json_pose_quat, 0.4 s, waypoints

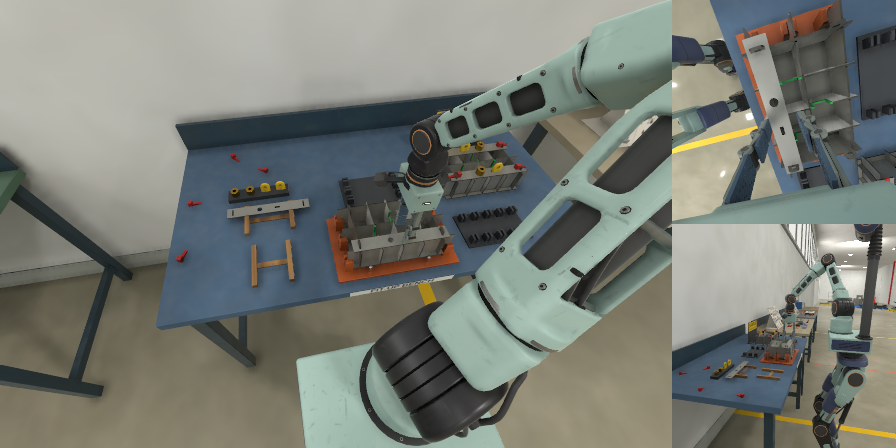R 371 -134 137, 1 0 -100, 100 -2 1, 46. Base. Camera -9 121 729, 58 -12 -81, -20 -98 0
{"arm": {"position": [0.371, -0.134, 0.137], "rotation": [0.003, 0.713, 0.701, 0.001], "gripper": 0.046}, "base": [0.000, 0.000, 0.000]}

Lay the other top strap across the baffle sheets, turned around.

{"arm": {"position": [0.463, -0.004, 0.152], "rotation": [-0.001, 0.713, 0.702, 0.002]}}
